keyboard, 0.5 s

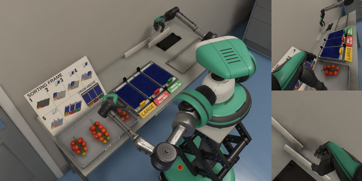R 116 1234 1582, -1 100 1, -79 -2 62, 25, tips 15 27 124, 21 66 125, 4 67 125, -13 68 122, -28 70 110. L -164 1123 803, 0 98 17, -1 17 -98, 96, tips 15 12 123, 21 -106 124, 4 -106 125, -13 -107 122, -28 -104 102. Base. Camera 2189, -4 78 63, 100 5 0

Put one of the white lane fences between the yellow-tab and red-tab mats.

R> d2 f25 s5 l1
